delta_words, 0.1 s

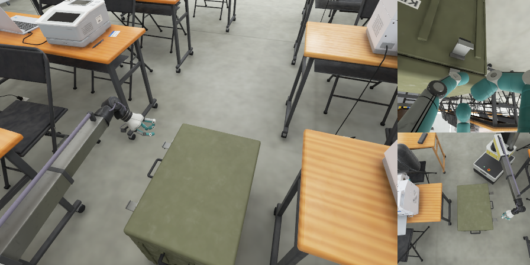R -276 854 780, 62 79 -1, 31 -24 92, 10, tips 0 0 147, 17 9 109, -17 9 108. Camera 1352, -3 74 67, 100 4 0

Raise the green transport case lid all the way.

R open 3t500495502i501501505m499501506
